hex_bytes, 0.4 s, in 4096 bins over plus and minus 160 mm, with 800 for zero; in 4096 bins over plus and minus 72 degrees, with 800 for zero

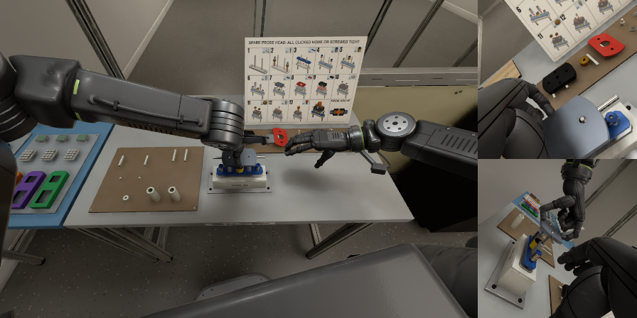R 176 421 312, -42 91 7, -89 -42 16, 81, tips 13 -10 103, 18 89 104, 3 90 105, -11 90 102, -24 88 86. L 0 409 311, 10 99 -12, 3 -12 -99, 33, tips 12 -7 95, 13 -67 93, 6 -36 54, -8 -34 49, -18 -31 45. Base. Head -13 53. Camera 535, 0 80 59, 100 0 0

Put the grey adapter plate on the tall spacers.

8008008008008008000008008008008008008008008008008008008008008008007EA7E08E4800800800C85800800800800800800800800800800800800800800800800800800800800
